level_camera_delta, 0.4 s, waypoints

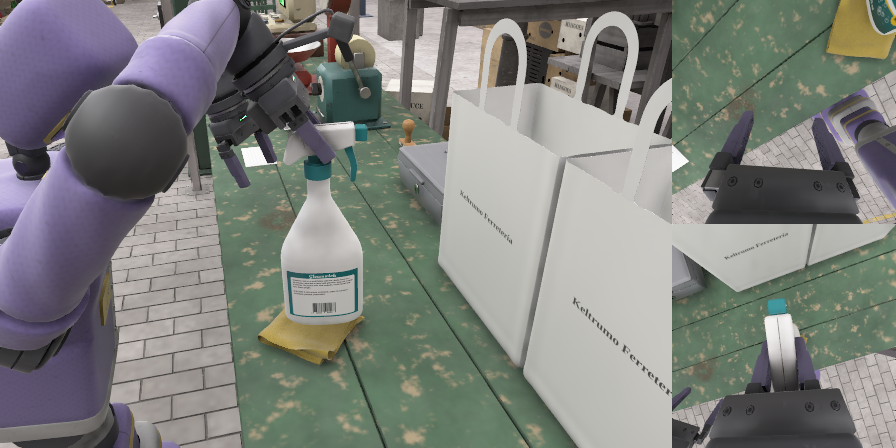R -19 224 586, 57 82 2, 3 0 -100, 24. L -133 333 784, 33 94 -2, -46 15 -88, 68. Camera 509, -1 49 87, 100 2 0

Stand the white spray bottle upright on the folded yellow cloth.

R477525518500495501476 L500500500500500502500
